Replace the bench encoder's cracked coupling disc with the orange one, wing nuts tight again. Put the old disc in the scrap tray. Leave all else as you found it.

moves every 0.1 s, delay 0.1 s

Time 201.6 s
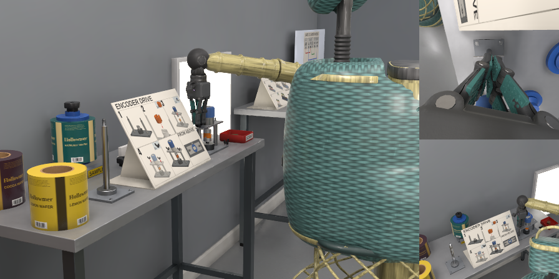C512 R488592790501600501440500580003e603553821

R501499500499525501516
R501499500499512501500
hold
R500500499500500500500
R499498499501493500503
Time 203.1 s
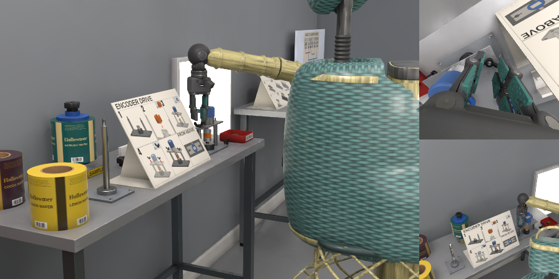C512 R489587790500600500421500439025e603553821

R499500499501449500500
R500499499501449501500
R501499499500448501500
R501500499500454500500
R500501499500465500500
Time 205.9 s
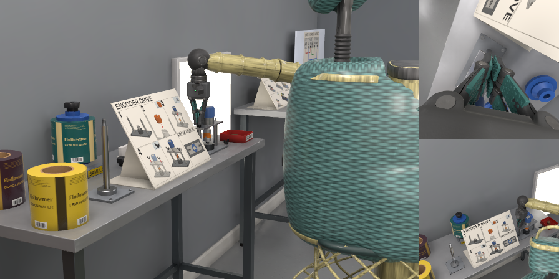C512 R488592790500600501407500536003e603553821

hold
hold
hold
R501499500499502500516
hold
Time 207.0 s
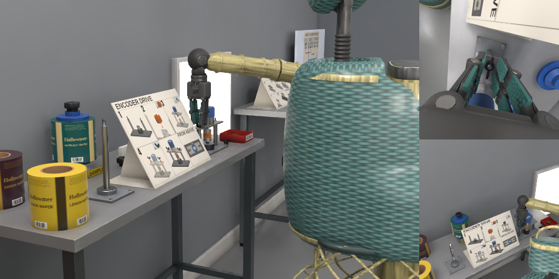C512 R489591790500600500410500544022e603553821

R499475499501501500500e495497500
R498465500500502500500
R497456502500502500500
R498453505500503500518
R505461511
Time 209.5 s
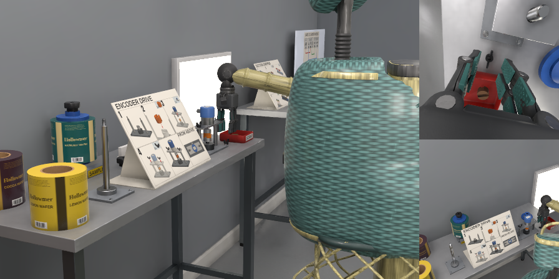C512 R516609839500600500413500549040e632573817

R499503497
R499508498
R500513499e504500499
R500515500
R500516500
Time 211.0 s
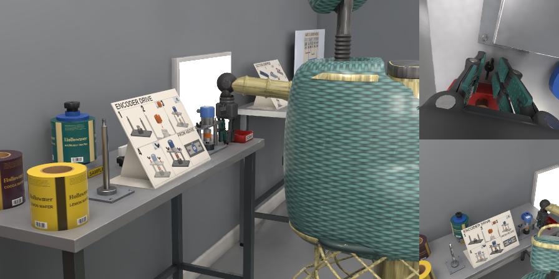C512 R516620838500600500413500549024e634574817

hold
R500500498
hold
hold
hold
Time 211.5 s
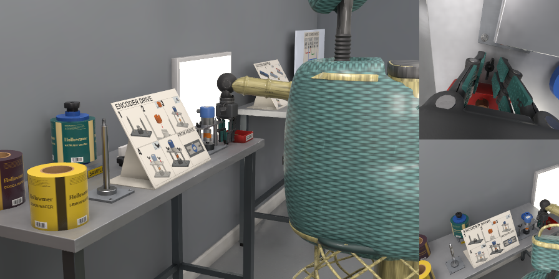C512 R516620838500600500413500549024e634574817

R499500499501500500476
hold
R500500498
hold
hold
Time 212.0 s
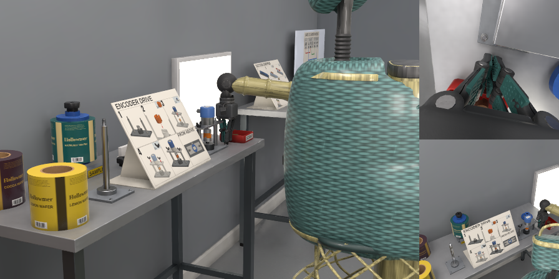C512 R516620838500600500413500549003e634574817

hold
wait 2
R499494499
R499486499500499500500
R498475499500496500500
R497464498500493500500
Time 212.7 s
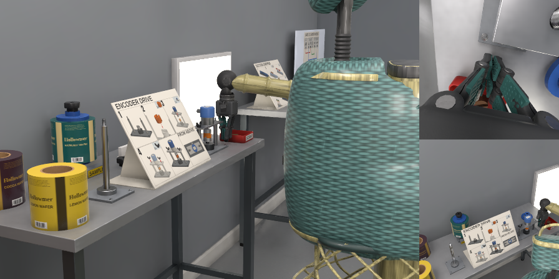C512 R516614838499600500412499547003e633573817

R495454497500489499500
R493448497500486499500
R491447494500483499500
R489452489500480500500
R485465481500477500500
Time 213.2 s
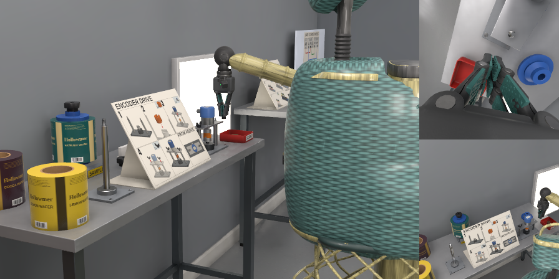C512 R512587836500600500402500520003e624566819

R483481474501474500500
R483497471501475499500
R486508474500479500500
R491512483499487500500
R497511493499494500500
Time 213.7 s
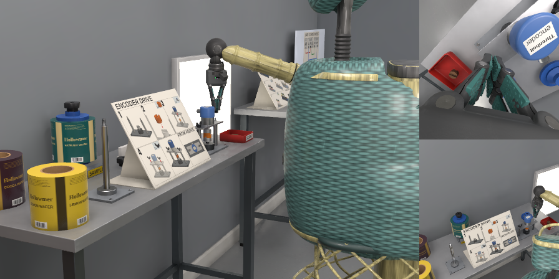C512 R504585823501600501402501480003e618562820

R500507499
hold
R501502503
hold
hold
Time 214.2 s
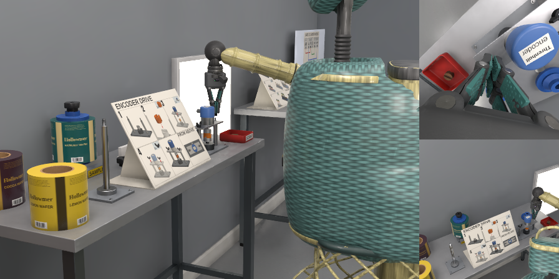C512 R504586823500600500402500479003e619563820

hold
R500499499
R500498499
hold
hold
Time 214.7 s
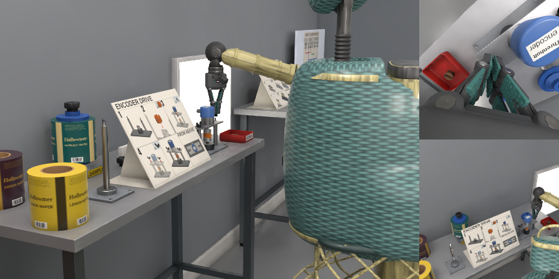C512 R505587824500600500402500479003e619563820

hold
R499500496
R499502496
R500505497
R500506498
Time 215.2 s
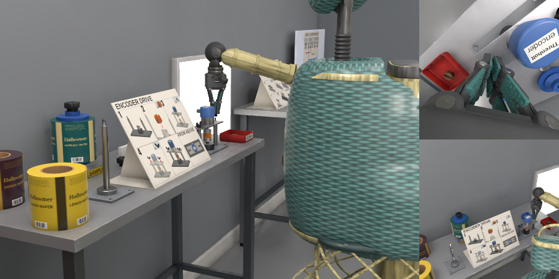C512 R504588823500600500402500479003e619563820

R500506498
R500505499
hold
hold
R499503501
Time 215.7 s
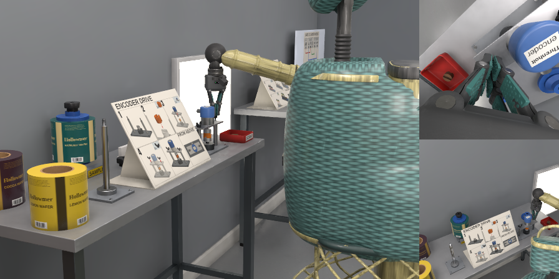C512 R504588823500600501402501479003e620563820

R499502502
R499502501
R501502500
hold
R502502499
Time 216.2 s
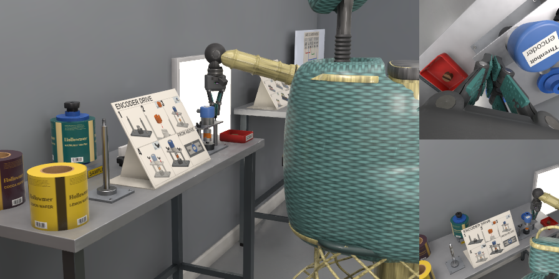C512 R504588823500600500402500479003e620564820

R502502500
R502502501
R502502502500500500500
R501502502
R499502502
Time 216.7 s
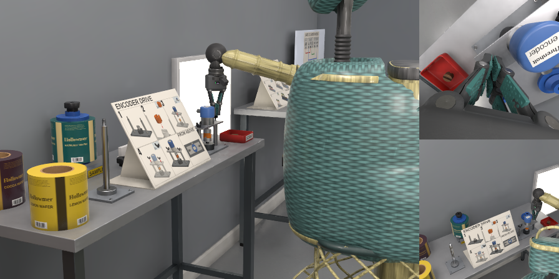C512 R505588823500600500402500479003e621564820

R498502501
R498503500
R500503498
hold
hold
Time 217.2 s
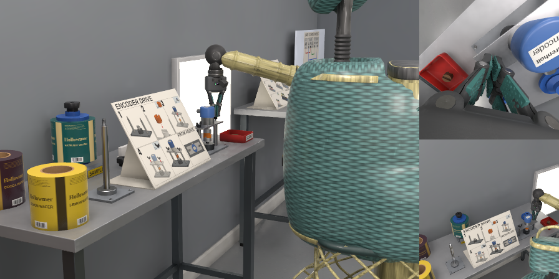C512 R505590823500600500402500479003e620564820

hold
hold
R499498497
R499497496
R499497495
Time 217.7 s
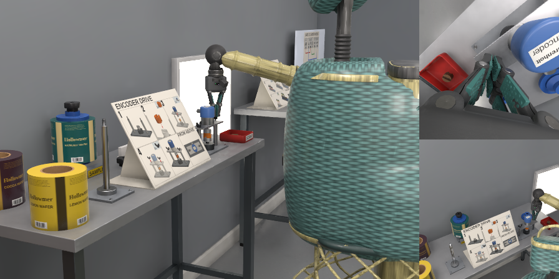C512 R504590823500600500402500479003e620564820

R499498495
hold
hold
R499501495
R499503495500503500500
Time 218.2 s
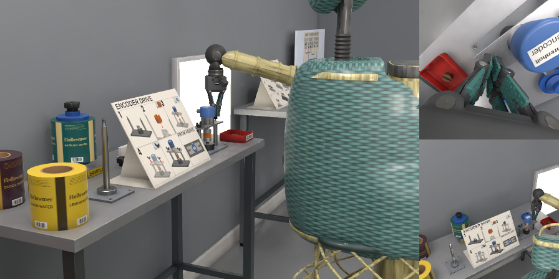C512 R504590823500600500402500480003e619563820

R499502495500521500500
R498500495499541500500
R498499494499550500500
R498499494499552500500
R498498495499552500500
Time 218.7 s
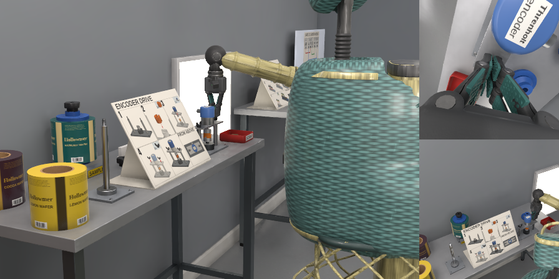C512 R504591823500600501412500547003e619563820

R498498495499552500500
R498498495499552500500
R498498495499552500500
R498498495499552500500
R499498495499552501500
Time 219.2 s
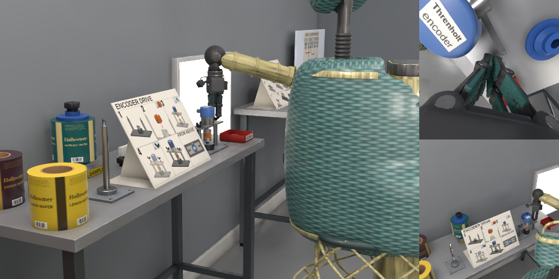C512 R504591824501600500489500599003e618562820

R499498495500553501500
R499498495499553500500
R499498495499552500500
R499498495499552500500
R499498495499552500500
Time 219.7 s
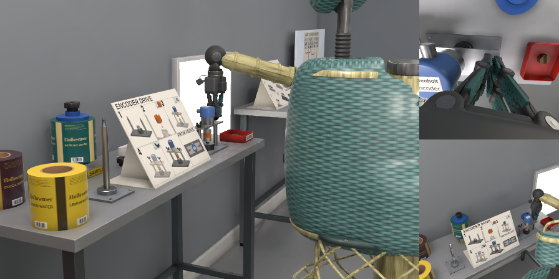C512 R504591824500600500577500564003e618562820

R499498495499552500500
R499497495499552500500
R499497495499552500500
R499497495499552500500
R499497495499552500500
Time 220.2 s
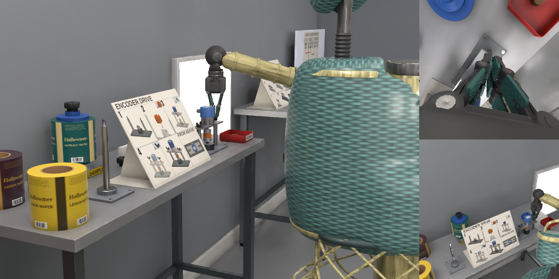C512 R504591824500600501596501473003e618562820

R499497495498552500500
R499497494498552500500
R499497494498550500500
R499497494498540500500
R499497494499528500516
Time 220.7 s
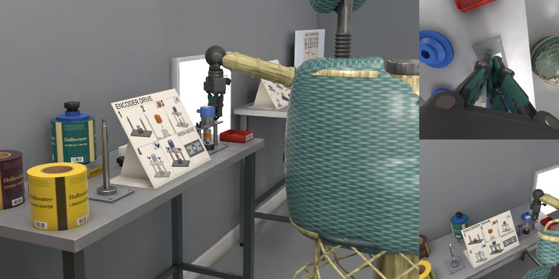C512 R504591824501600501539501408003e618561820

R499497495499515501500
hold
R499500498499501500500
R499500500499497500507
R499495502500479500500
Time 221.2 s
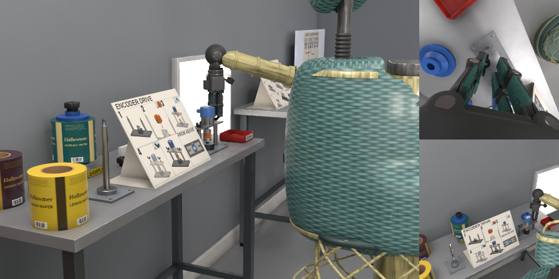C512 R504589821500600501532501405029e618562820

R499490504500460500500
R500492505500451500500
R501499505499449500500
R501503506499449500500
R502505506500449500500
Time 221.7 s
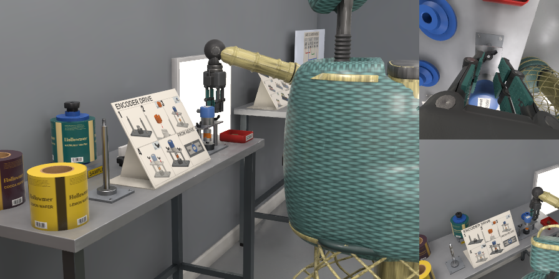C512 R503585821501600500595500468029e618562820

R502505507500449501500
R502504506500449501500
R500500501500449500500
R499497496501449500500
R499497494501450500500
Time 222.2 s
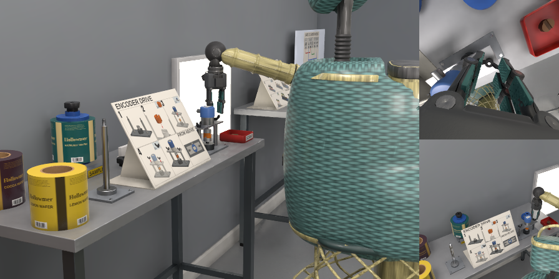C512 R504587824500600499586500552029e619562820

R499497494501450501500
R498497494501449501500
R499498495501449500500
R499499496501449500500
R499500497501450500500
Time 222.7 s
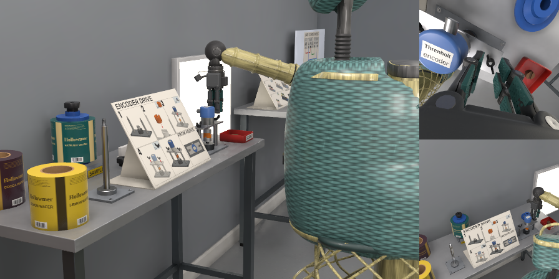C512 R504586823500600500497500600029e618562820

R500500498500450500500
R500501500500449500500
R500501501500449500500
R501501501500450500500
R501502502500450501500
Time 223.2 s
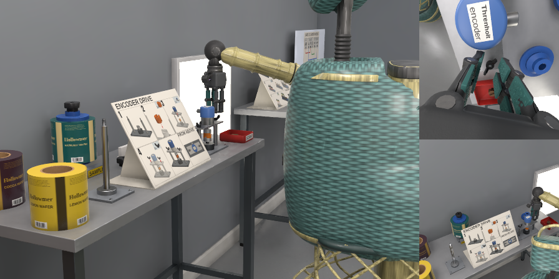C512 R504585822500600500422500563029e619562820

R501502502500449501500
R501501502500449500500
R500501502501450500500
R500501502501450500500
R500500500500449500500
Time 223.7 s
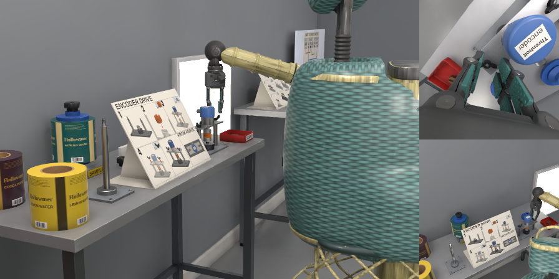C512 R504586823500600500407500464029e619563820

R500499499500449500500
R500499498501449500500
R500498497501449500500
R499498496501452500500
R499500497500462500500
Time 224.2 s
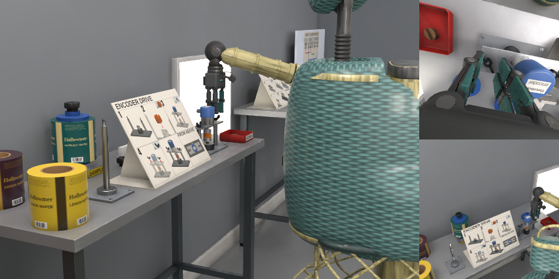C512 R504586823500600500466500406029e619562820

R499503497500475500500
R500508498500488500500
R500512498500496500471
R500509499
hold
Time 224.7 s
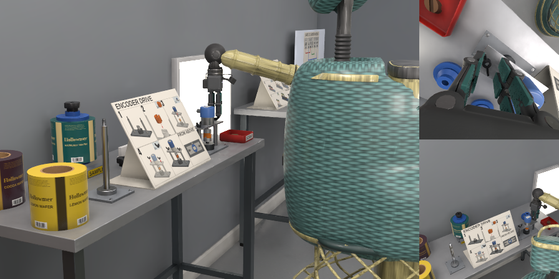C512 R504589822501600500490500401014e619563820

hold
hold
hold
R500502500500500501528
R500499500
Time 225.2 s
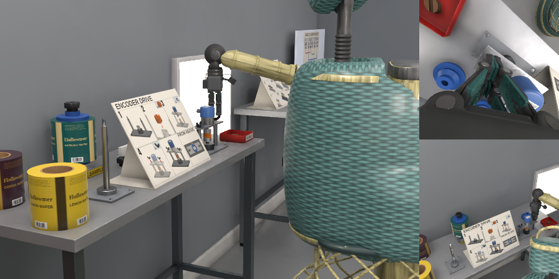C512 R504589822500600501490501401008e620563820

R500495501
R499492501
R499490500
R500491498
hold
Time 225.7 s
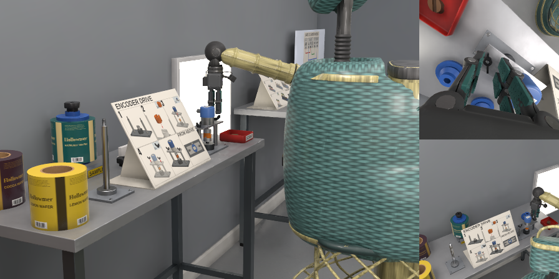C512 R504586823500600500490500401028e619562820

hold
hold
R500500499500501500500
R500502500500502500500
R500506500
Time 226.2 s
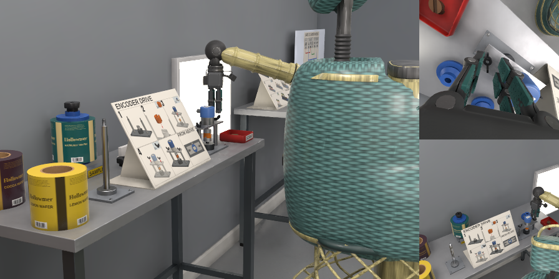C512 R504586823500600500488500401028e619562820

R500509500
R501511499
R501510499
hold
hold
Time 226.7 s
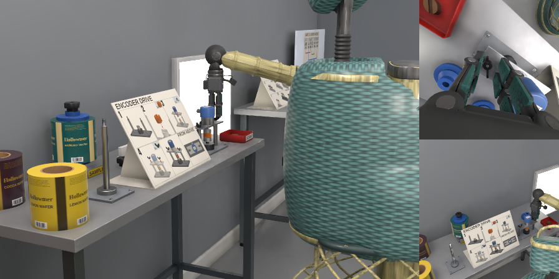C512 R504590823500600500488500401028e620564820

hold
R500500500500501500472
hold
hold
hold
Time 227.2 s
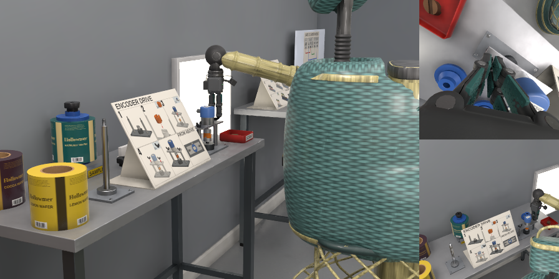C512 R504590824500600500487500401003e620564820

hold
hold
hold
hold
R499499497500521500500
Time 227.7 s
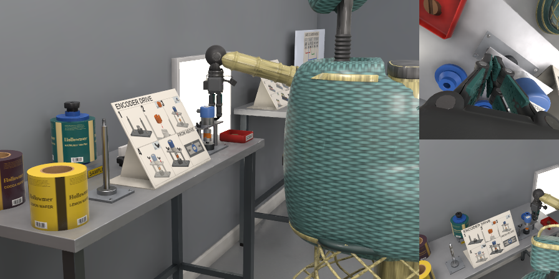C512 R504590824500600500487500401003e620564820

R499500497500542499500
R499500497499550499500
R499500498499550500500
R499500498499550499500
R499500498499551499500
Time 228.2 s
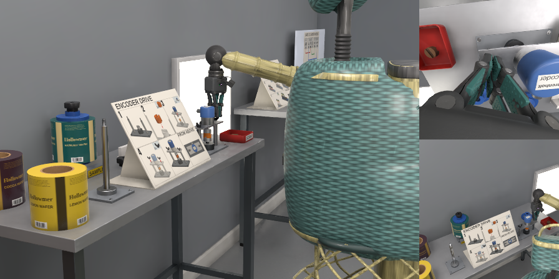C512 R504590824500600501415500447003e620564820

R499500498499551500500
R500500498499551500500
R500500498499551500500
R500500498498551500500
R500500498498550500500
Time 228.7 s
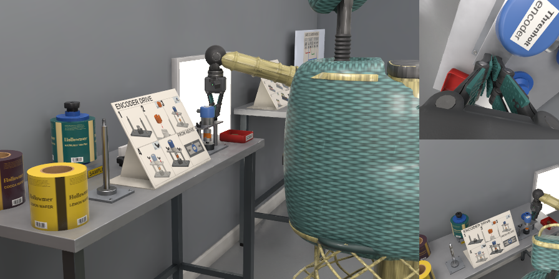C512 R504591824500600501408500539003e620563820

R500500498499550500500
R500500498499551501500
R500500498499551501500
R500500498499551500500
R500500498499551501500
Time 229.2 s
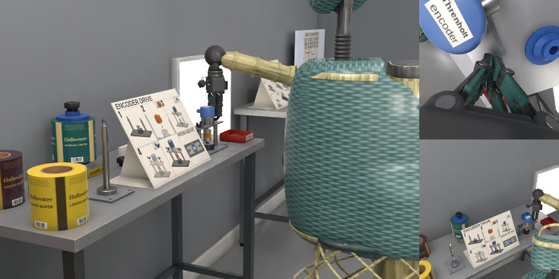C512 R504591824501600501479499598003e619563820

R500500497499551501500
R500500497499550500500
R500500497499550500500
R500500497500551500500
R500500497500551500500
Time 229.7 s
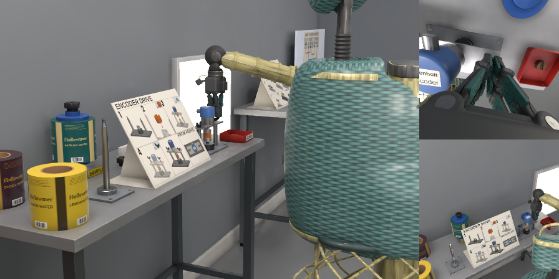C512 R504591824500600500575500567003e619563820

R500500497500551500500
R500500497499551500500
R500500497499550500500
R500500497499550500500
R500500497499551499500
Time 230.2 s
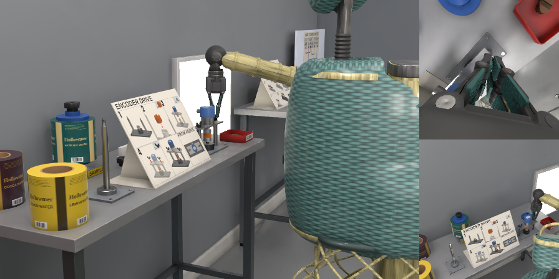C512 R504591824500600501597500478003e620563820

R499500497499551499500
R499500497499551500500
R500500497499551500500
R500500497499548500500
R499500497499538500500
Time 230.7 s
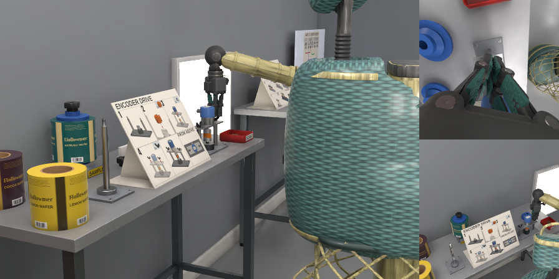C512 R504591824501600501541500409003e619563820

R499500497499526501516
R499500497499513501500
hold
hold
R500498500500495500507
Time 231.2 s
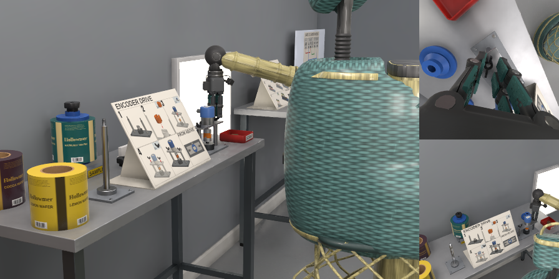C512 R504590823500600500526500403025e619563820

R500493501500477500500
R500488501500458500500
R501491501500450500500
R501497501500450500500
R501501502500450501500
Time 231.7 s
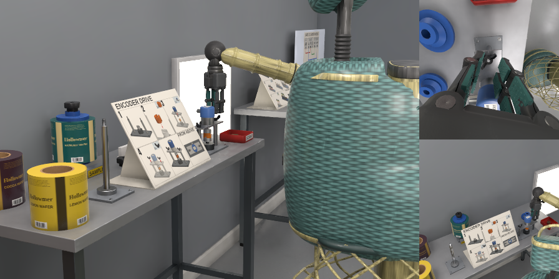C512 R504586822500600500587500451029e619562820

R501502503500449501500
R501502503500449500500
R501502503501449500500
R501502501501449500500
R500500499500449500500
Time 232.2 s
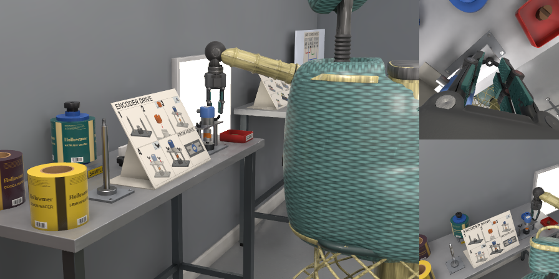C512 R504587824500600500590500544029e620563820

R499498498500450500500
R499498497501450501500
R500498496501449501500
R500498497501449500500
R499498497500449500500
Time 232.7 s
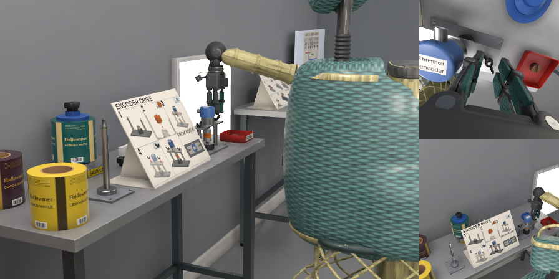C512 R504587824500600500525500597029e619562820

R499499497500450500500
R500500498501450500500
R500500498501449500500
R500500499500449500500
R500500499500450500500
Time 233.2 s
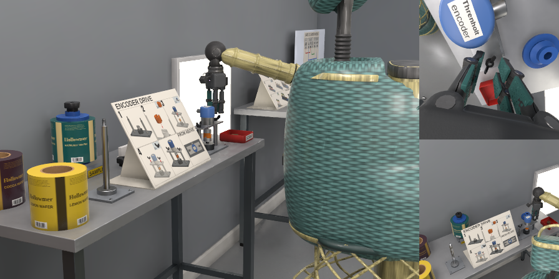C512 R504586823500600500435500576029e619562820

R500500500500450501500
R500500500500449501500
R500501500501449500500
R500501500501450500500
R500500501500450500500
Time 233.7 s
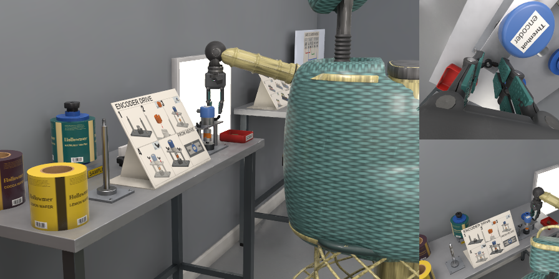C512 R504586823500600500402500482029e619563820

R501500501500449500500
R501500500500449500500
R500500500501449500500
R500500500501449500500
R500500499500453500500
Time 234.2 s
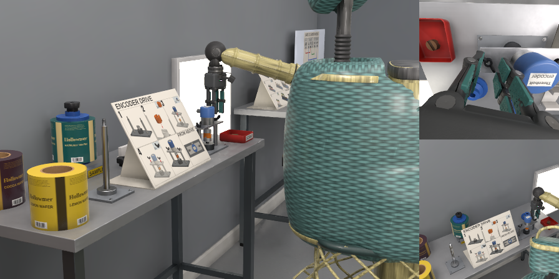C512 R504587824500600500459500409029e620563820

R500500498500464500500
R499502498500476501500
R499509498500488500500
R500512498501496500471
R500507498
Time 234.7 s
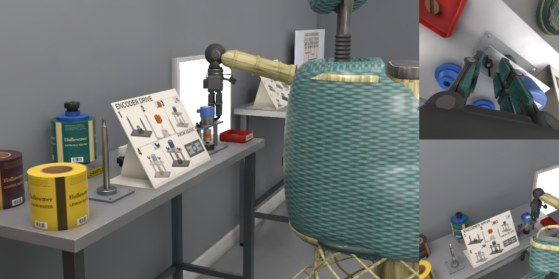C512 R504590823500600500489500401029e620564820

hold
R499499498500501500500
hold
hold
hold
